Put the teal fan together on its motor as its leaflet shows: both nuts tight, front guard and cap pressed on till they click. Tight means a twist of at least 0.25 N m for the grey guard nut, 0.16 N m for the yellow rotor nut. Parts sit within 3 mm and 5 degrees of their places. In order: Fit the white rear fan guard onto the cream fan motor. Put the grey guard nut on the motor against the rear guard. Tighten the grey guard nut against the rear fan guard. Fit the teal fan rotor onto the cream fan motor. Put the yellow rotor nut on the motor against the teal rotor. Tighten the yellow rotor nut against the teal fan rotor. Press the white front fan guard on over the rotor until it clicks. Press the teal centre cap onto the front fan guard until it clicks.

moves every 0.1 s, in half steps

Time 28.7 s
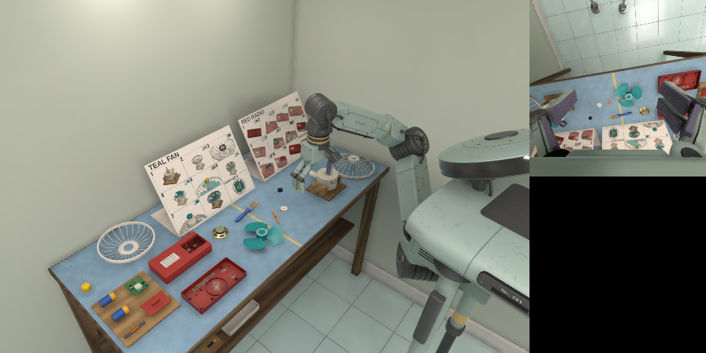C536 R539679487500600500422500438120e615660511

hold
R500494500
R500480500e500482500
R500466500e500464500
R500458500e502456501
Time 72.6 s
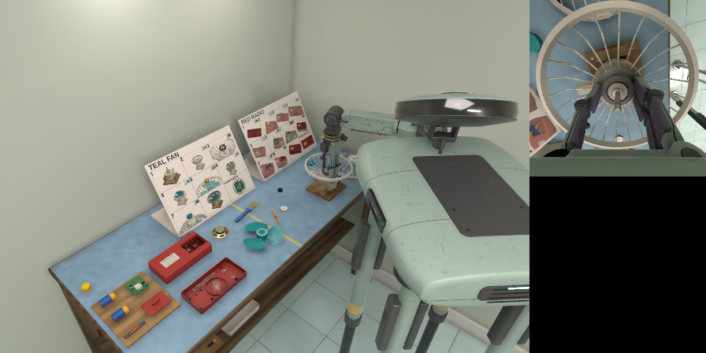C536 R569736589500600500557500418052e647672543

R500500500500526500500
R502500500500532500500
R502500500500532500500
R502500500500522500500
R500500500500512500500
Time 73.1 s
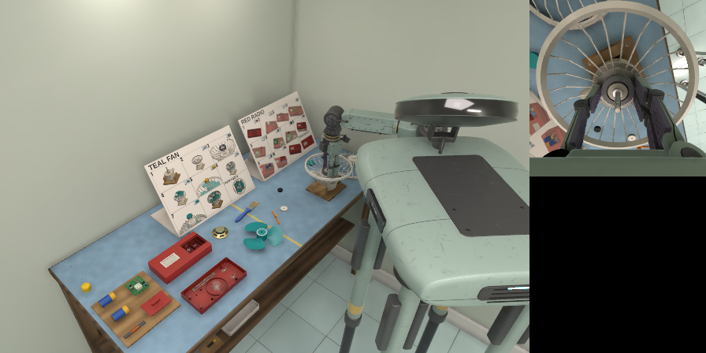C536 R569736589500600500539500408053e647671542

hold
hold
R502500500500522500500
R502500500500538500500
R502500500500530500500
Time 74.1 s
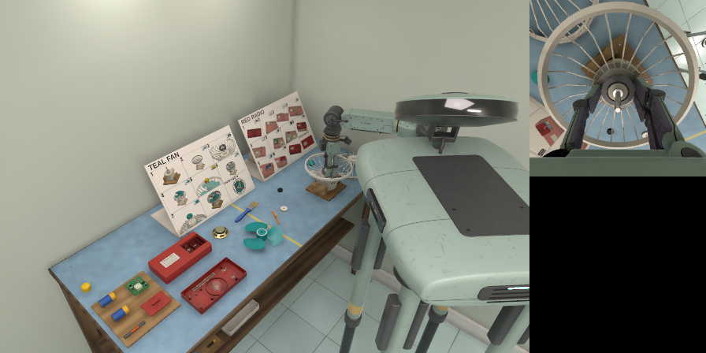C536 R569736589501600501519500402058e646669542

hold
hold
hold
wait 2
R500478500500496500500
R496454496500488500500e500506502
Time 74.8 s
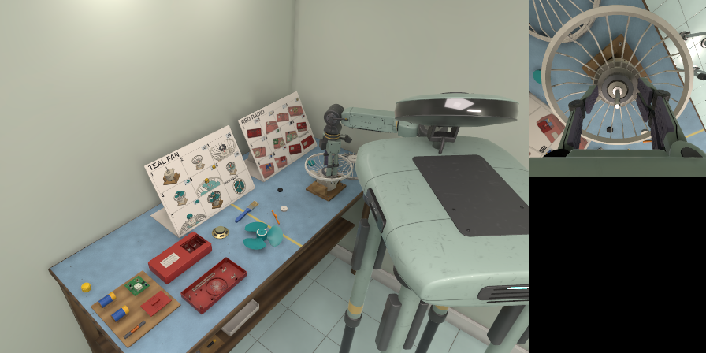C536 R569733589500600501521501402063e646668542

R480438478500464500500e497514508
R460438458498440500500e485504509
R442448439500428500500e473492511
R431460424500422500500
R426474419500420500500
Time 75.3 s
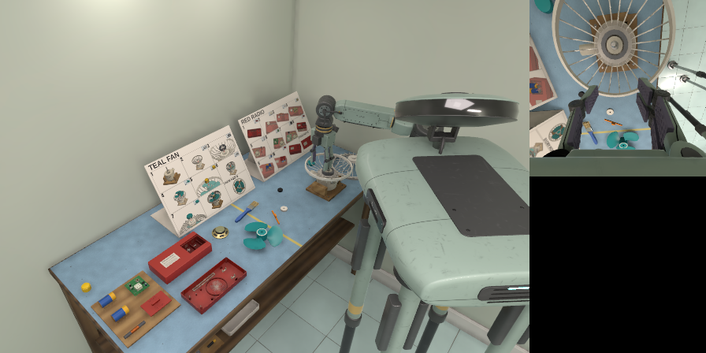C536 R556719574500600501573501431063e642668544

R424482419498420500500
R426490419498422498500
R426496419500422500500
R426502421500422500500
R424506419498422500500e426518525
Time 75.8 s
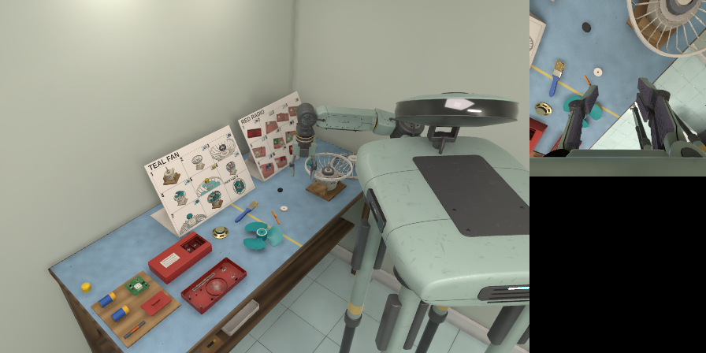C536 R535717552500600501600500500063e627669550

R422512417498420500500e421506517
R426516419498424500500
R428520418500424500500
R424526419500420502500
R427532424498422502500
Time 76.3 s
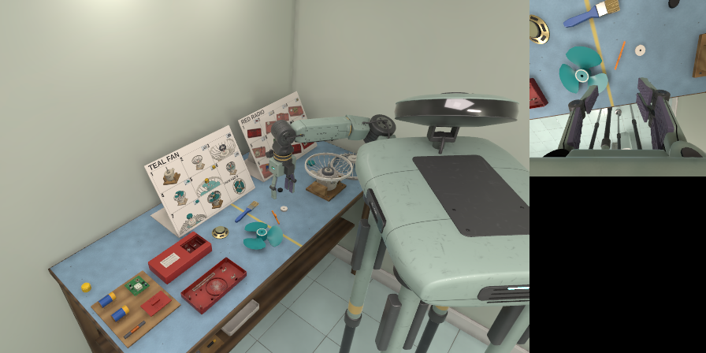C536 R515723530500600501574499568063e604672553

R429540424498422500500
R433550428500422500500
R440558435500426502500
R458564454500438502500
R475562472498452502500
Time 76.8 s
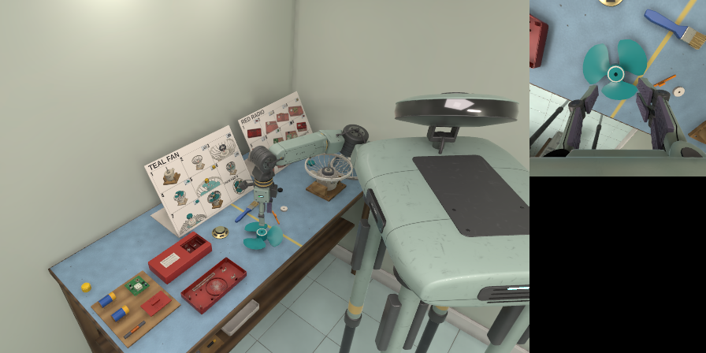C536 R500738513500600501517499599063e581681552

R491544489498474502500e488534503
R498522498e496522502
R500506500500500500500
hold
hold
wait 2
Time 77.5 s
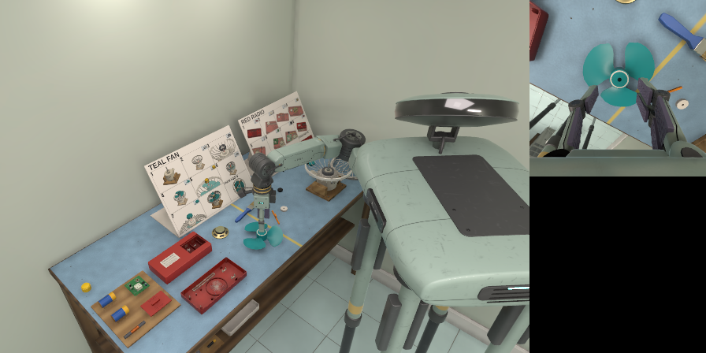C536 R499742512500600500509500600063e580686553

R496528504
R495554509500500500489
R497560506
R498546504500500502469
R500524500
